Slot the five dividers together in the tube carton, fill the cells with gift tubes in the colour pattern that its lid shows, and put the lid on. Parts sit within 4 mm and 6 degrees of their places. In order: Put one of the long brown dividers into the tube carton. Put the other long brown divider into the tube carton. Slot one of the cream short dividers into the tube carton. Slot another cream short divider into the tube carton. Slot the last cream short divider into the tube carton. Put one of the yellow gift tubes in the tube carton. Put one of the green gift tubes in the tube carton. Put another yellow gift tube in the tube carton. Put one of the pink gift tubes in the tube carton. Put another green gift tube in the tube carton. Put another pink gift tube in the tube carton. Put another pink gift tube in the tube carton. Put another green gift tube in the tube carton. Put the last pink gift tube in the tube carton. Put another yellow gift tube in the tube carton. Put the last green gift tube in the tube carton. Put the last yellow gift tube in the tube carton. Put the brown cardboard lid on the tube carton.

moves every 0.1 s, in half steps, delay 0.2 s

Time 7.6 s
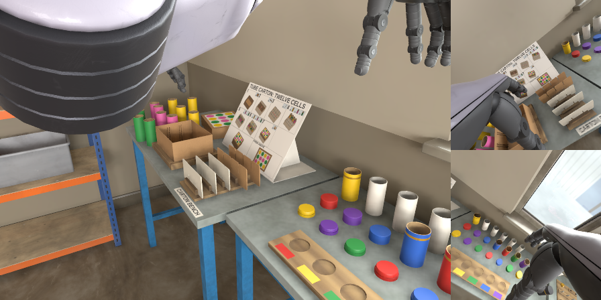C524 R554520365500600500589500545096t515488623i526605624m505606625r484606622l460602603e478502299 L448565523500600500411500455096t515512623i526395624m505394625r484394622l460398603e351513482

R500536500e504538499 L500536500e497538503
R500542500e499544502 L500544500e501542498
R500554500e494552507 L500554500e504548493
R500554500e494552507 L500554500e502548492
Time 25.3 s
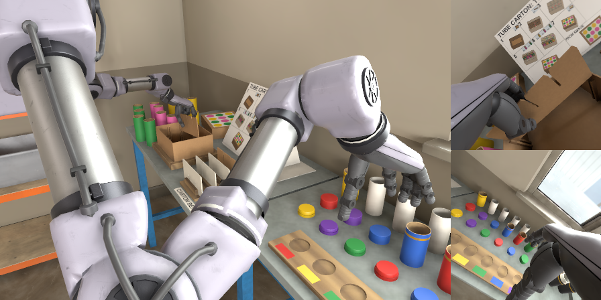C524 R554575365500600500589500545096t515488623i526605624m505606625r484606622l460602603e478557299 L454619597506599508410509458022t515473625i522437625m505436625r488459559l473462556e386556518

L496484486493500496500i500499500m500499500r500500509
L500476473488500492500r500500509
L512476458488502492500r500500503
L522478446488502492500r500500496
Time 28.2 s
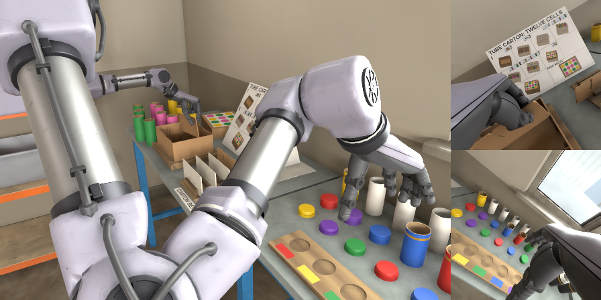C524 R554575365500600500589500545096t515488623i526605624m505606625r484606622l460602603e478557299 L464609574514598489410508457001t515463624i521446626m505446625r489460566l473462559e375555516

Lt503474489r500500497l500500497
Lm500514492r500500497
Li499512495l500500498
Lr500500497l500500498
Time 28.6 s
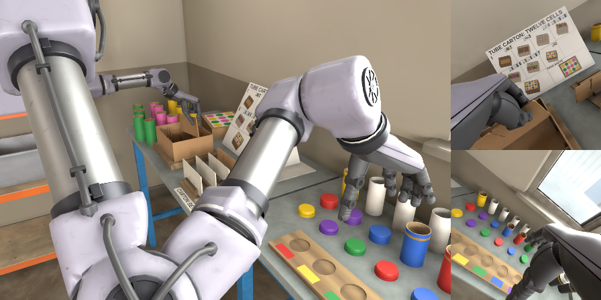C524 R554575365500600500589500545096t515488623i526605624m505606625r484606622l460602603e478557299 L464609574514598489410508457000t514459624i521446625m505447625r489460563l473462557e375555516

L501500498
Lt504476489r500499497l500499498
hold
Lr500499498l500499498
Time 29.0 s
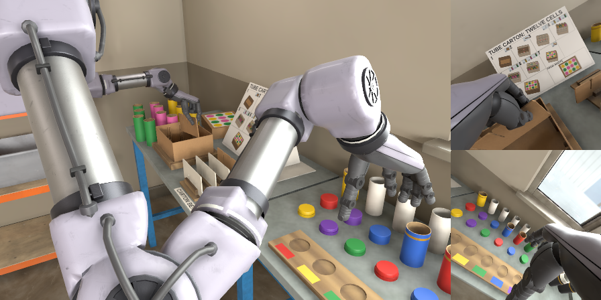C524 R554575365500600500589500545096t515488623i526605624m505606625r484606622l460602603e478557299 L464609573514598489410508457000t514459624i521446625m505447625r489460559l473462554e375555516

hold
L501502498i499511495r500499498l500499498
L501506496504498501500
L504510495506498502500
L504514493508498502500
L502516492507500504500
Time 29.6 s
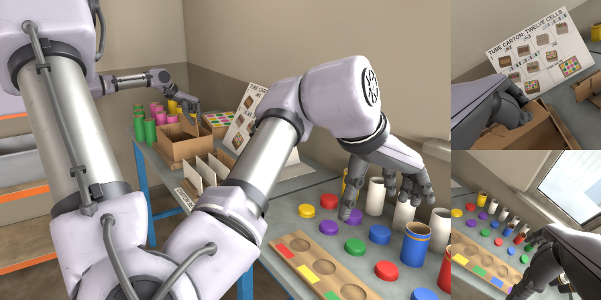C524 R554575365500600500589500545096t515488623i526605624m505606625r484606622l460602603e478557299 L464610573514598490410508457000t514459624i521447625m505447625r488458556l472461551e375556515

L501522490507500504500
L503526490505500504500
L501530488505500504500t504474489m500513494r500499500l500499500
L501532488505500506500
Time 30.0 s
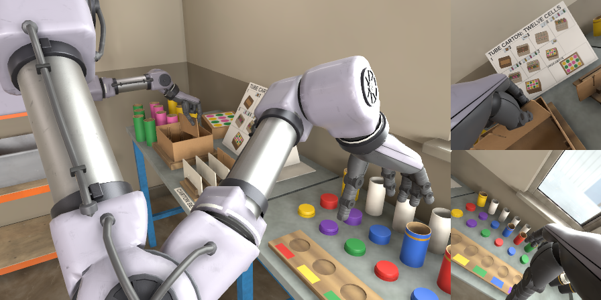C524 R553575365500600500589500545096t515488623i526605624m505606625r484606622l460602603e478557299 L465610573512599496410509457000t514459624i521447624m505448625r488458556l472460551e375558513

L501534488503498505500
L501530490501498502500
hold
hold
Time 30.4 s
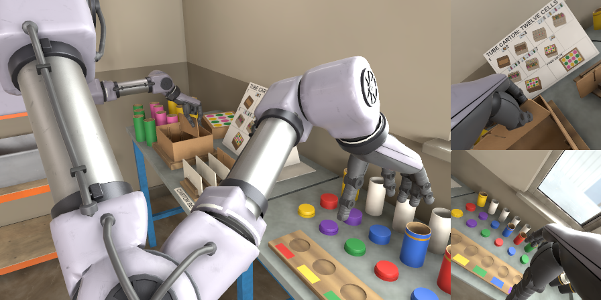C524 R553575365500600500589500545096t515488623i526605624m505606625r484606622l460602603e478557299 L465612573509600500410509457000t513460624i521448624m505448625r488457556l472460551e376560511

L500524492498500501500
L500526492
L500528492
L498530491
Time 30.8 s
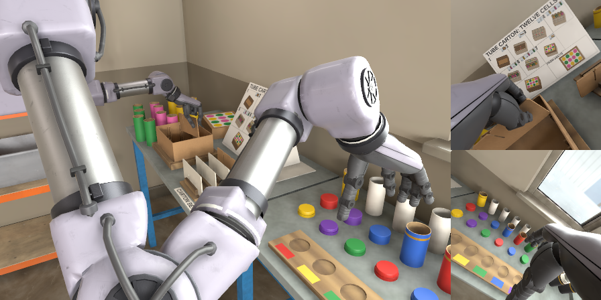C524 R553575365500600500589500545096t515488623i526605624m505606625r484606622l460602603e478557299 L465612573509600501410509457000t513460624i521448624m505449625r488457556l472460551e376561511

L498532491
L498532491
L500532492499500502500
L500530492
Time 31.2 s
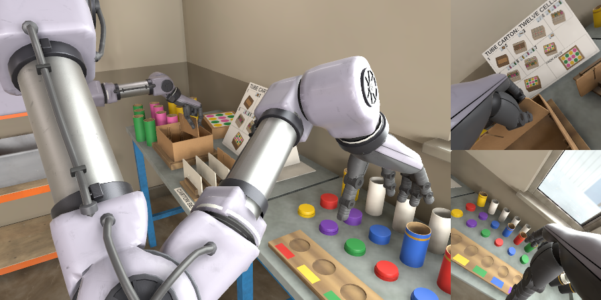C524 R553575365500600500589500545096t515488623i526605624m505606625r484606622l460602603e478557299 L465614573509600501410509457000t513460624i521448624m505449625r488457556l472460551e377561511

L498532491
L498532491
L498536491
L498538491
L498540491498498501500
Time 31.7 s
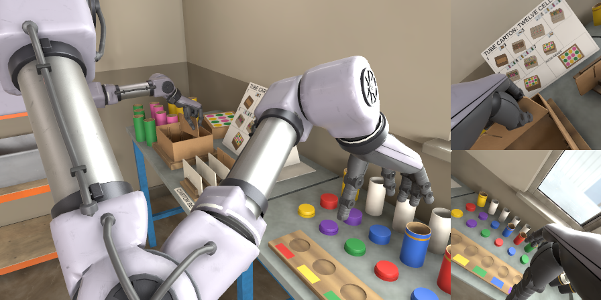C524 R553575365500600500589500545096t515488623i526605624m505606625r484606622l460602603e478557299 L466614573509600502410509458000t513461624i521448624m505449625r488457555l472460551e377562510

L497542491
L497544491
L497546491
L502502494500500500500
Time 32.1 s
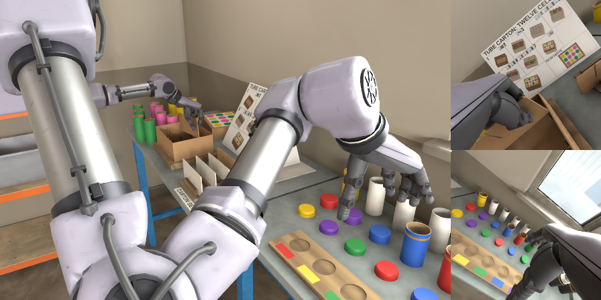C524 R553575365500600500589500545096t515488623i526605624m505606625r484606622l460602603e478557299 L466615573508600503410509458000t514462625i521450623m505450624r488457554l472460551e378563509

L500502494
hold
hold
hold
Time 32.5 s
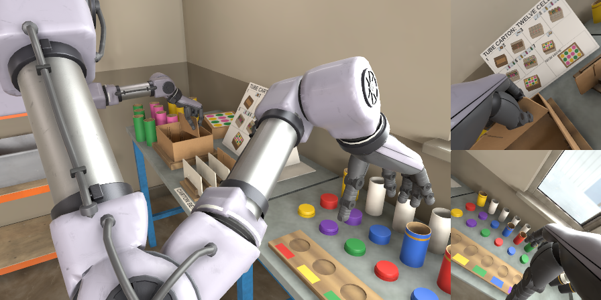C524 R553575365500600500589500545096t515488623i526605624m505606625r484606622l460602603e478557299 L466614573507600504409508458000t514461625i521449624m505449625r488457555l472460551e378563510

hold
L501504496496500499500
L501502496495500496500
L502500494493500496500
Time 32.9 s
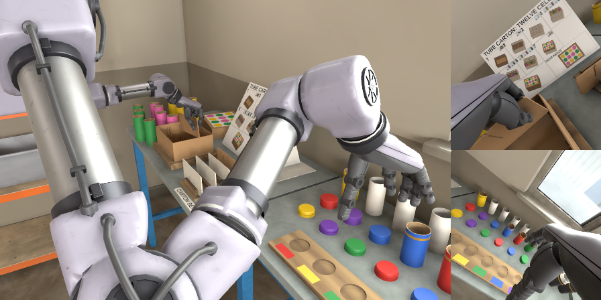C524 R553575365500600500589500545096t515488623i526605624m505606625r484606622l460602603e478557299 L466614573508600504410509458000t514461625i521449624m505449625r488457555l472460551e378563510

L502498494
L504496495494500498500
L503492497
L502490499
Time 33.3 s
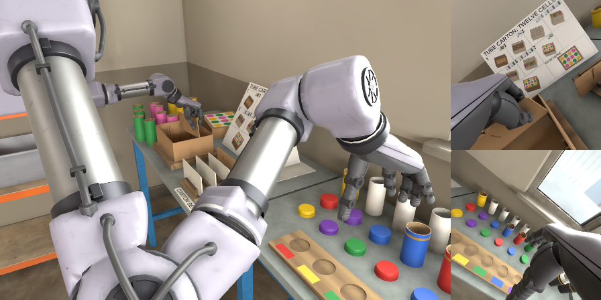C524 R553575365500600500589500545096t515488623i526605624m505606625r484606622l460602603e478557299 L466614572509600500410509458000t514461625i521448624m505449625r488457556l472460551e377562510

L501490498t505474489i499510496m500512493
hold
hold
hold
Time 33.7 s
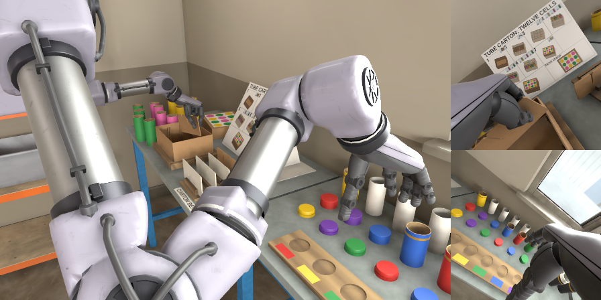C524 R554575365500600500589500545096t515488623i526605624m505606625r484606622l460602603e478557299 L466612572510599499410509458000t514461625i521448624m505449625r488457556l472460551e377561511

L502498501501504502500
L504496499503508505500
L505496497507508510500
L505496497511506512500
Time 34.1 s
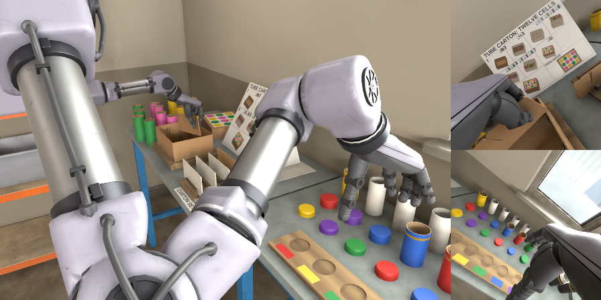C524 R553575365500600500589500545096t515488623i526605624m505606625r484606622l460602603e478557299 L466612572509600499409508459000t514461625i521448624m505449625r488457556l472460551e377561511

L502498501512504510500
L498500506509502505500i499512495
L495502509505500504500
L495502509504500501500
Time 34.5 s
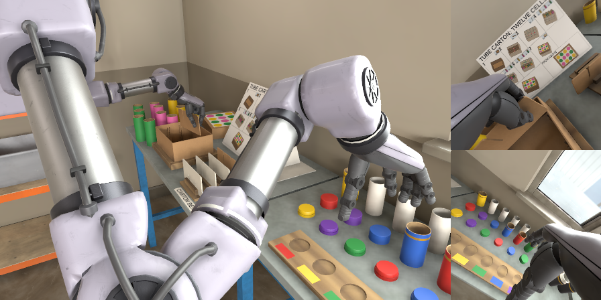C524 R554575365500600500589500545096t515488623i526605624m505606625r484606622l460602603e478557299 L467611572502600506407504463000t514461625i521448624m505449625r488457556l472460551e380562510

L498502506502500501500
hold
hold
hold
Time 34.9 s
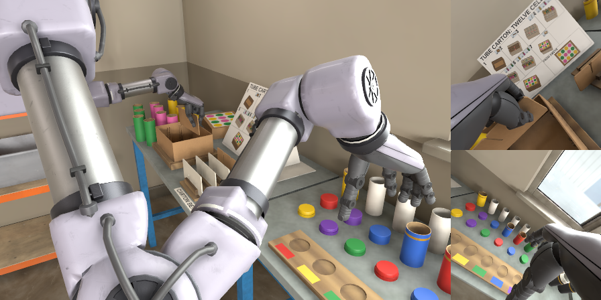C524 R554575365500600500589500545096t515488623i526605624m505606625r484606622l460602603e478557299 L466611573501600508407504464000t514461625i521448624m505450625r488457556l472460551e380562510

L500502500
L502506501501500502500
L502508501503500503500
L502510499503500503500
L501512498503500503500
L501514498503500503500
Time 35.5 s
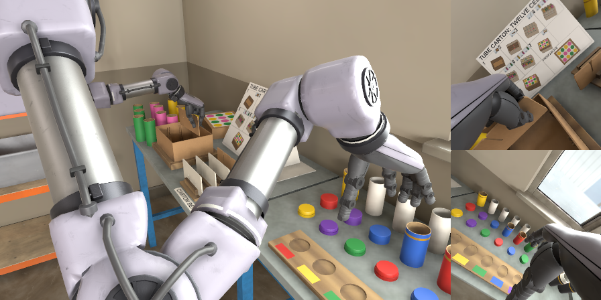C524 R554575365500600500589500545096t515488623i526605624m505606625r484606622l460602603e478557299 L466612573500600509407503464000t514461625i521448624m505450625r488457556l472460551e381563510

L503514497504500501500
L501512498504500501500
L501512498504500501500
L500512500t503475489i499512494
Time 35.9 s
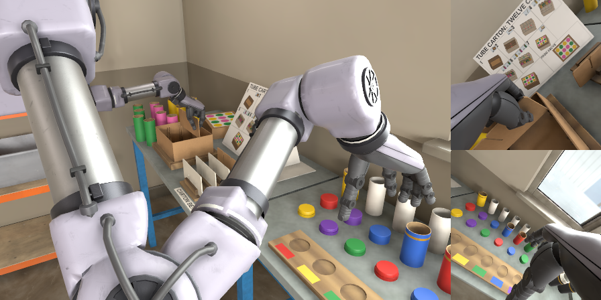C524 R554575365500600500589500545096t515488623i526605624m505606625r484606622l460602603e478557299 L467615573499599511407503464000t514461625i521448624m505450625r488457556l472460551e383565508

L501512498
L501514498
L499518498
L499500498
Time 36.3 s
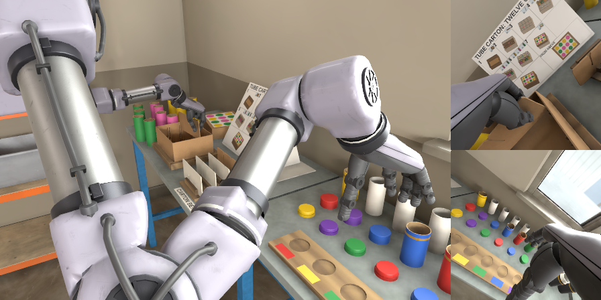C524 R554575365500600500589500545096t515488623i526605624m505606625r484606622l460602603e478557299 L467617573498599513407503464000t514461625i521448624m505450625r488457556l472460551e383566507

hold
hold
hold
hold
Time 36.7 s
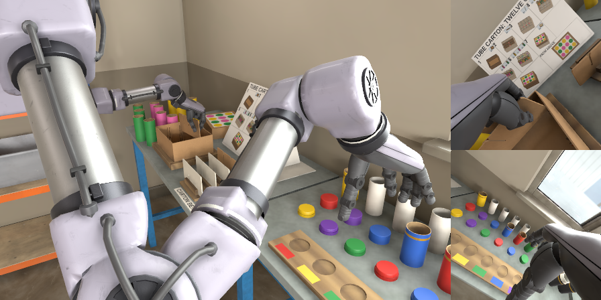C524 R553575365500600500589500545096t515488623i526605624m505606625r484606622l460602603e478557299 L467617573498599513407503464000t514461625i521448624m505450625r488457556l472460551e383566507

hold
L501500498
L499498498502500501500
L497498497504502501500
L497500497
L499502498
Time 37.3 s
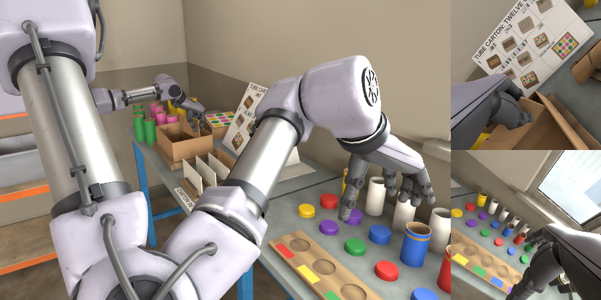C524 R554575365500600500589500545096t515488623i526605624m505606625r484606622l460602603e478557299 L467617573498599513407503464000t514461625i521448624m505450625r488457556l472460551e383566506

L499508498502500501500
L499512498
L499516498502502501500
L499500498500500500500
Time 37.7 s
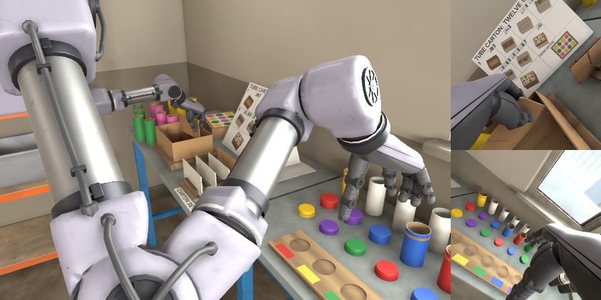C524 R554575365500600500589500545096t515488623i526605624m505606625r484606622l460602603e478557299 L466617573498599515407503464000t514461625i521448624m505450625r488457556l472460551e383567506

hold
L499502498
hold
hold
